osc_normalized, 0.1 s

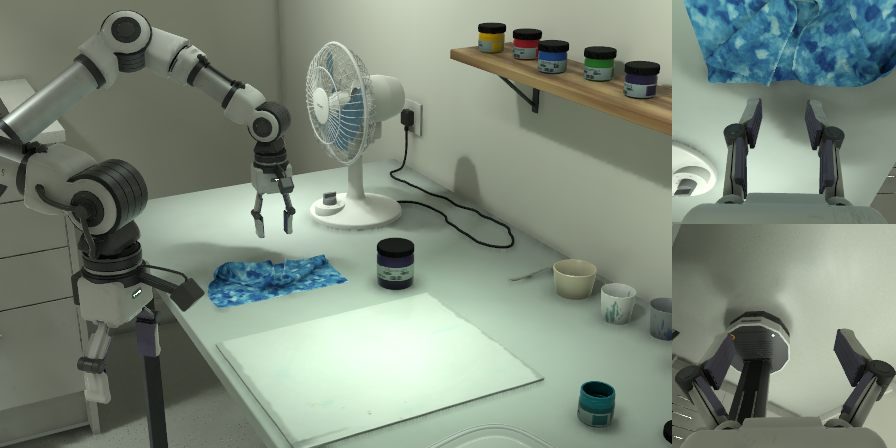R 679 -247 239, 0 -1 -100, 0 -100 1, 96. L 512 567 86, 0 0 -100, -79 -62 0, 45. Camera 1233 -1062 806, -32 87 -37, 94 33 -2

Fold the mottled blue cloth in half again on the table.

[0.000, 0.000, 0.000, 0.000, 0.000, 0.000, -1.00, -0.003, -0.014, -0.017, 0.000, 0.002, 0.177, 0.13]
